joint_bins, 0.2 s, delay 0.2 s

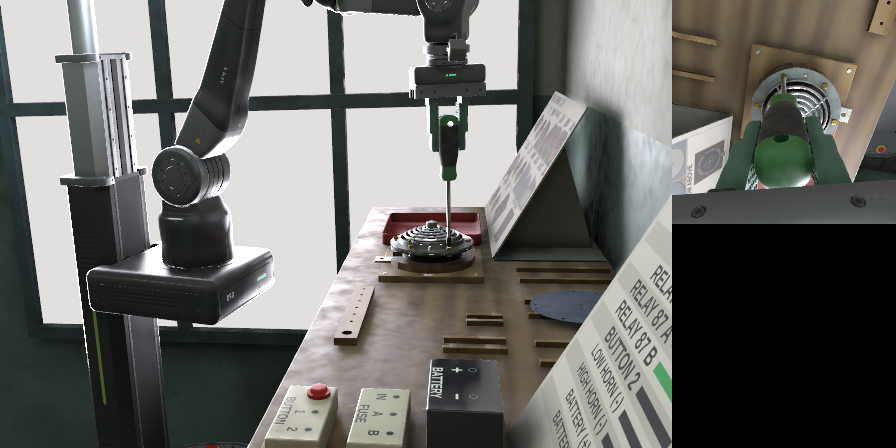R joints 3 33 63 0 84 58, 604 -94 223, 1 0 -100, -87 -49 -1, 31. Torso joints 424. Base. Camera 893 -1253 378, -38 90 -23, 92 38 -4

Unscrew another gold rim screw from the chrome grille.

128 128 128 128 129 43 50 128 128 128 128
